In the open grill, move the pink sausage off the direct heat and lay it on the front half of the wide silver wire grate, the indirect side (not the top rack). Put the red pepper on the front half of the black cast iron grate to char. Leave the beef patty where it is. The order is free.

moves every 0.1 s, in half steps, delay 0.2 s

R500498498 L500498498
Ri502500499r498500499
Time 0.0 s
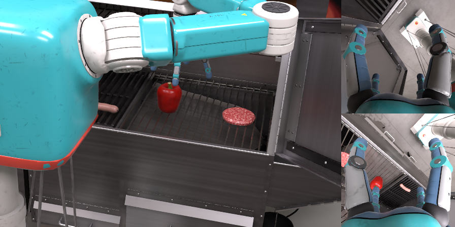C528 R515643587500600500402500520126t500427623i572500623m500572623r428500623e559592529 L414634614499600500598501479126t500573623i573500623m500427623r427500623e343588612

Ri509500496r491500496 L500496498
Ri512500494r488500494
Ri519500488r481500488
Ri515500490r485500490
Ri511500492r489500492
Ri507500495r493500495
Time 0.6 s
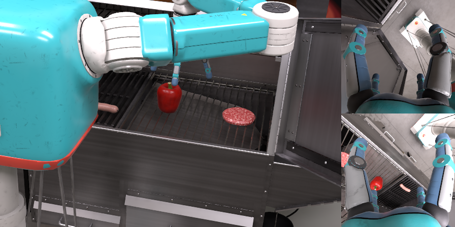C528 R515643587500600500402500520126t500427623i584500618m500572623r416500618e559592529 L414634614499600500598501479126t500573623i573500623m500427623r427500623e343588612

hold
Rt500501500m500499500
R493500505502494500500t500509500m500491500
R480508516504486497500t500512500m500488500
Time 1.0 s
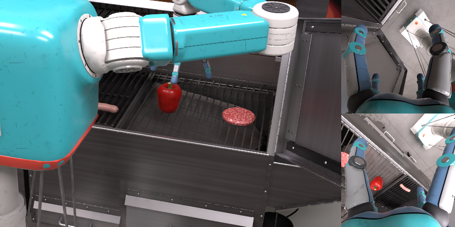C528 R515643587500600500402500520126t500428623i595500609m500572623r405500609e559592529 L414634614499600500598501479126t500573623i573500623m500427623r427500623e343588612

R463520533505474495500t500511500m500489500
R446532550507460493500t500508499m500490499
R434542564508450490500t500506500m500491500
R427546570512444490500t500505500m500496500
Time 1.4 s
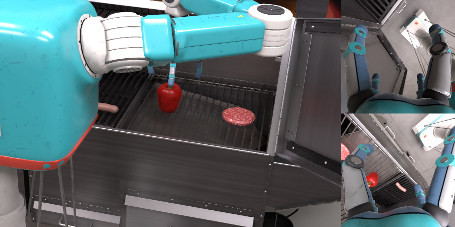C528 R508648595503600504400502501104t500441623i595500610m500559624r405500610e555597538 L414633614499600500598501479126t500573623i573500623m500427623r427500623e343588612

R423548572512442490500t500505500m500496500
R423546572512442490500t500504501i500500499m500486500r500500499
R423548572512442490500t500499500i501500499m500498500r499500499
R423548572512442490500t500501500m500499500
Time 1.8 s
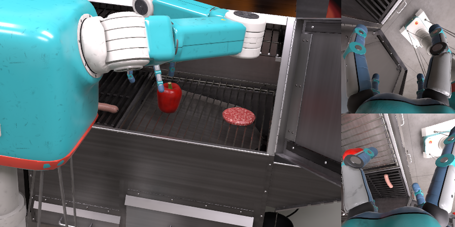C528 R494657609506599512407510465093t500446623i595500610m500553623r405500610e547604552 L414634614499600500598501479126t500573623i573500623m500427623r427500623e343588612

R421548573513442492500i503500497m500505499r497500497
R423548572513442492500m500503500
R425546570512444490500i503500497m500502500r497500497
R429544569512444490500i502500498r498500498
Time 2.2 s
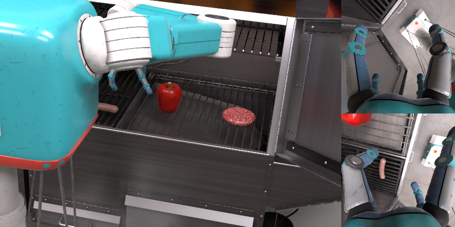C528 R475670627505597525435522427090t500448623i594500611m500551623r406500611e528612568 L414634614499600500598501479126t500573623i573500623m500427623r427500623e343588612

R436540562511450492500
R446534550509458494500
R460524538508470497500i502500498r498500498
R474516525506480497500
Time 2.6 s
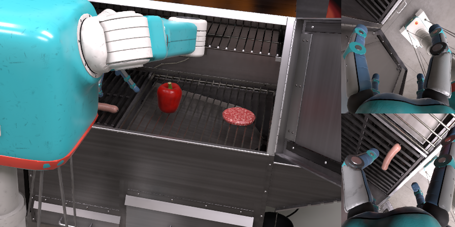C528 R463678640502595532464530412090t500448623i593500611m500552623r407500611e517615574 L414633614499600500598501479126t500573623i573500623m500427623r427500623e343588612

R486508515504488497500i502500498r498500498
Ri502500498r498500498
Ri502500498r498500498
R500496498i502500498r496500496
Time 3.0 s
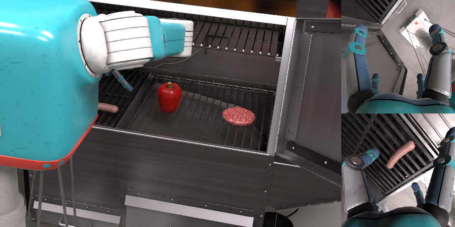C528 R457682645500594535478534409090t500448623i592500612m500552623r408500612e509617576 L414633614499600500598501479126t500573623i573500623m500427623r427500623e343588612

Ri505500496
R498504500t500509500m500491500
R498514502t500512500m500488500
R497530509m500489500
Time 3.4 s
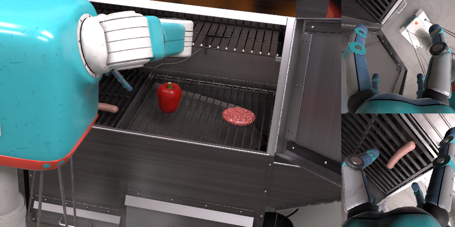C528 R457682645499594535477534409090t500448623i592500612m500551623r408500612e509617576 L414633614499600500598501479126t500573623i573500623m500427623r427500623e343588612

R496544513t500506500m500489500
R495552517t500504500m500495500
R495554519t500505500m500495500
R497550519t500502499m500497499
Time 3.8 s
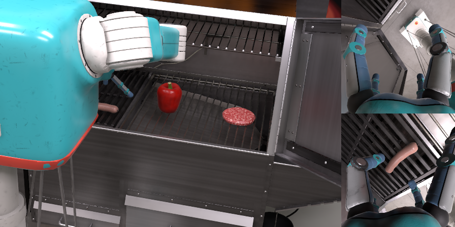C528 R457690648499594535477534409065t500460623i596500609m500538623r408500612e505620576 L414633614499600500598501479126t500573623i573500623m500427623r427500623e343588612

R498542514t500510497i499500501m500485496r497500498
R498530513t500502499i500500499m500497499r496500496
R499520508t500509498i499500501m500489497r498500498
R499510504t500497502i501500499m500506502r497500497
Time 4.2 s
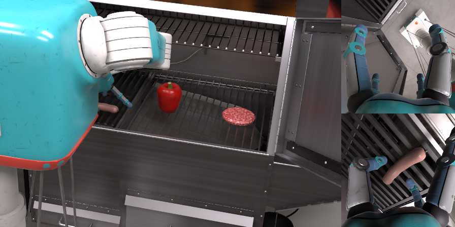C528 R456701652499594535477534409049t500467622i595500609m500530622r407500611e496626576 L414633614499600500598501479126t500573623i573500623m500427623r427500623e343588612

Ri503500497
R500498498i502500498
Rt500498500i502500498
Ri503500497m500503501
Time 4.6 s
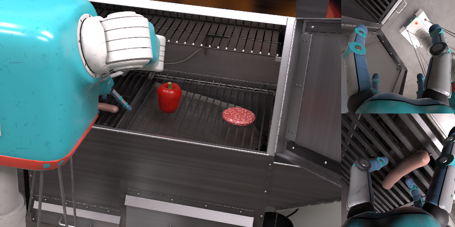C528 R456703653499594535477534409052t500466623i595500610m500532623r404500609e492628576 L414633614499600500598501479126t500573623i573500623m500427623r427500623e343588612

Ri503500497m500504501
hold
R499496496i502500498m500505500
hold
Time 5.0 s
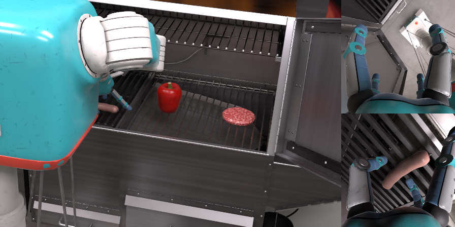C528 R456703653499594535477534409054t500465623i594500610m500532623r404500608e493628576 L414633614499600500598501479126t500573623i573500623m500427623r427500623e343588612

Rm500505500
Rm500504501
hold
Rt500505500m500498501
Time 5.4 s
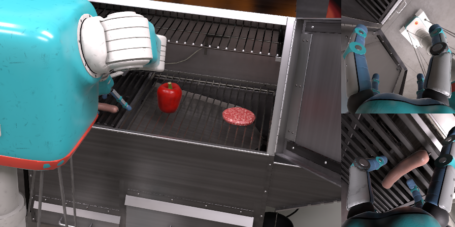C528 R456703653499594535477534409056t500465623i594500611m500535623r404500608e493627576 L414633614499600500598501479126t500573623i573500623m500427623r427500623e343588612

R500502498t500512500m500489500
R500506498t500512500m500489500
R500506500t500512500m500488500
R500502500t500512500m500489501
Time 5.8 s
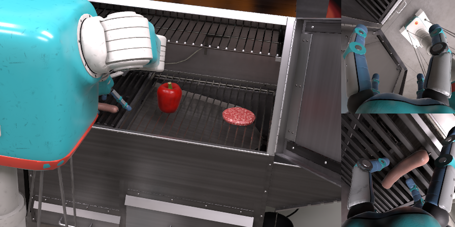C528 R456703652499594535477534409039t500475623i594500611m500527623r404500608e492628576 L414633614499600500598501479126t500573623i573500623m500427623r427500623e343588612

R500500498t500512500m500490501
R500500498t500505500m500490501
Rt500504497m500496497r501500501
R500502500t500511493i500500499m500487492r503500503
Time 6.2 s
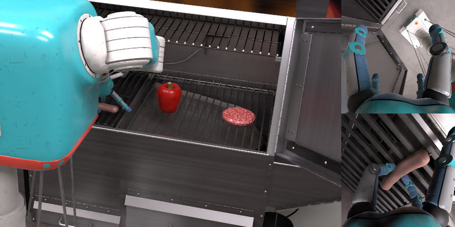C528 R456704652499594535477534409020t500484625i594500611m500517624r404500608e492628576 L414633614499600500598501479126t500573623i573500623m500427623r427500623e343588612

Rt500518489i497500502m500480486r505500504
Ri495500504m500479487r505500504
Ri496500503m500479488r505500504
R500494498i497500502r505500504
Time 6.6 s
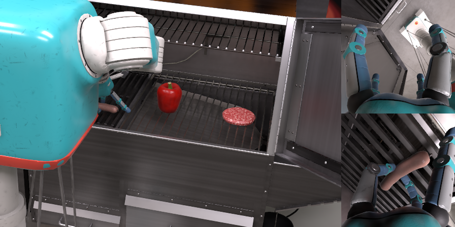C528 R456705653499594535477534409018t500485623i590500614m500516622r407500611e492628576 L414634614499600500598501479126t500573623i573500623m500427623r427500623e343588612

R500484498i498500501r505500504
R502468498r506500504
R506454497i501500499r506500504
R510446496r506500504
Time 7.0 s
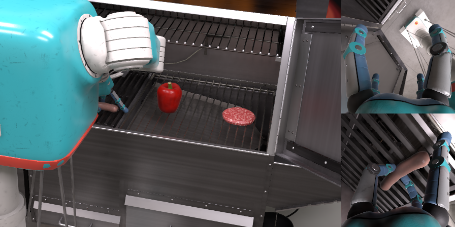C528 R456703653500594535477534409018t500485622i583500619m500516622r412500615e492628576 L414633614499600500598501479126t500573623i573500623m500427623r427500623e343588612

R511452496r506500503e533470504
R511462496
R507478495
Rr503500501
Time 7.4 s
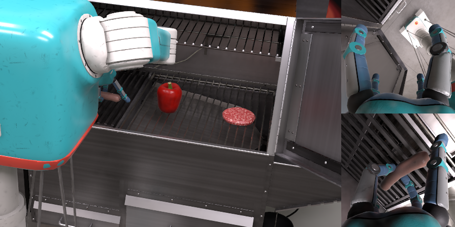C528 R458693652500594535477534409018t500485622i581500620m500516622r420500620e499623577 L414633614499600500598501479126t500573623i573500623m500427623r427500623e343588612

R500496498r504500502
hold
R504496497
R521496492
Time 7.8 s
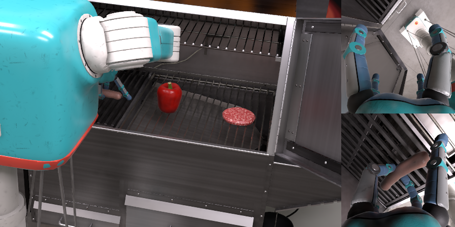C528 R459692652499594535477534409018t500485622i581500620m500516622r424500622e501621577 L414633614499600500598501479126t500573623i573500623m500427623r427500623e343588612

R542496486
R564496481
R579498476
R590498472
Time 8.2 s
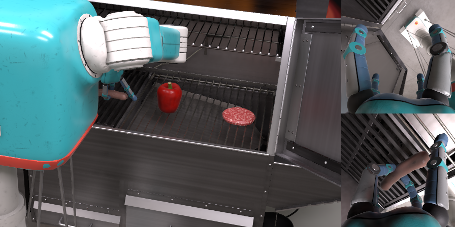C528 R467692650500594535477534409018t500485622i581500620m500516622r425500622e509621575 L414633614499600500598501479126t500573623i573500623m500427623r427500623e343588612

R594496471
R596494471
R598494470
R596496469
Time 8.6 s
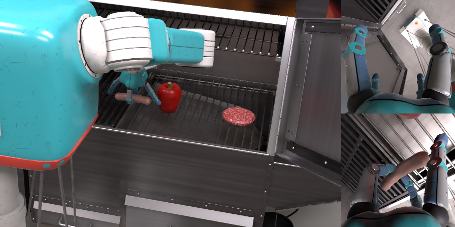C528 R488691644500594535477534409018t500485622i581500620m500516622r425500622e526620567 L414633614499600500598501479126t500573623i573500623m500427623r427500623e343588612

R596498469
R596500471
R595506473
R583520475
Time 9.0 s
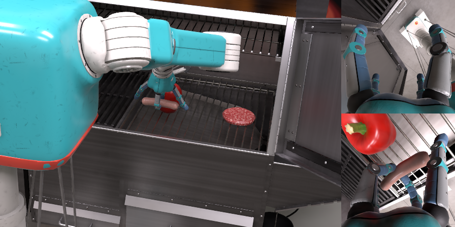C528 R506692639499594535477534409018t500485622i581500620m500516622r425500622e536618559 L414633614499600500598501479126t500573623i573500623m500427623r427500623e343588612

R567534478
R542542484
R521542492
R508534497
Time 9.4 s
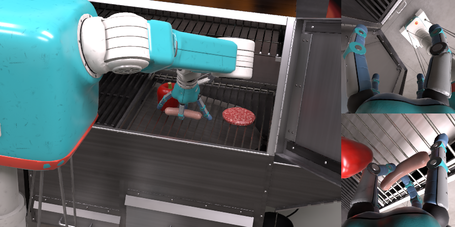C528 R523698634499594535477534409018t500485622i581500620m500516622r425500622e543618552 L414634614499600500598501479126t500573623i573500623m500427623r427500623e343588612

R502522498500500500500
hold
R500500498
hold
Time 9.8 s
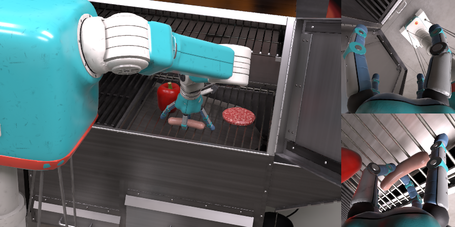C528 R524705633499594535477534409018t500485622i581500620m500516622r425500622e541623551 L414634614499600500598501479126t500573623i573500623m500427623r427500623e343588612

hold
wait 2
R500494498
hold
R500494498
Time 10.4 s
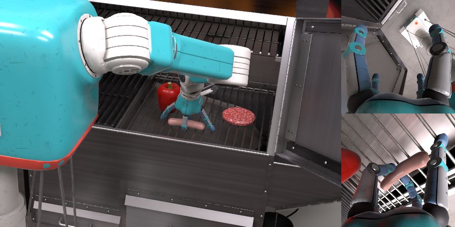C528 R524705633499594535477534409018t500485622i581500620m500516622r425500622e541623551 L414634614499600500598501479126t500573623i573500623m500427623r427500623e343588612

hold
R500494498
Rm500480489
Rt500508496i502500499m500490495
R500492498t500499500i501500500m500499500
R500490498t500498500m500501500
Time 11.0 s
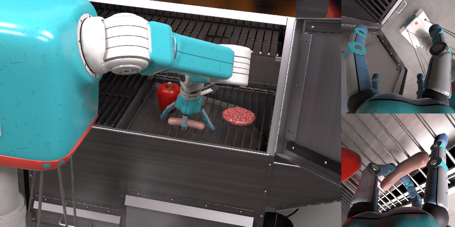C528 R524705633499594535477534409018t500485622i581500620m500516622r425500622e541623551 L414634614499600500598501479126t500573623i573500623m500427623r427500623e343588612

R500490498t500497500m500502500
R499482496t500497499m500503499e508484499
R498470490t500490500i505500497m500509500r493500496
R499450484t500483500i509500494m500518500r488500494
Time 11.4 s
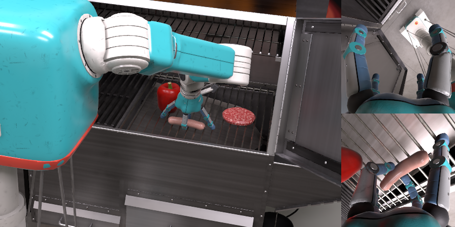C528 R524704633499594535477534409024t500482623i581500620m500519623r425500622e542622551 L414634614499600500598501479126t500573623i573500623m500427623r427500623e343588612

R498430478502502502500t500482501i510500493m500519501r486500492
R490416492506510509500t500487500r489500493
R476410514513522516500r491500493
R466420536516530522500i504500497r492500493
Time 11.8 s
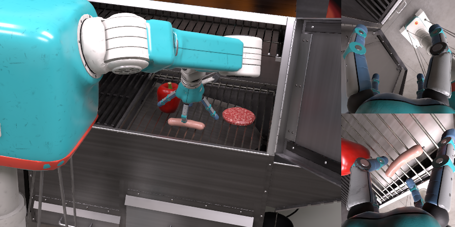C528 R524692630499593536476535410057t500465623i589500614m500535623r412500616e547616548 L414633614499600500598501479126t500573623i573500623m500427623r427500623e343588612

R464440549518532523500i504500497
R468458548516528522500r497500497
R474466539513524518500i503500497
R479472530511520514500r498500498
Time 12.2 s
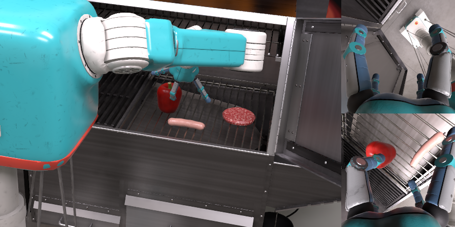C528 R517677639494587548452539422066t500460623i593500611m500539623r407500611e548612548 L414634614499600500598501479126t500573623i573500623m500427623r427500623e343588612

R485480521510512508500r496500496
R492486512505506505500
R496494503502502502500
hold
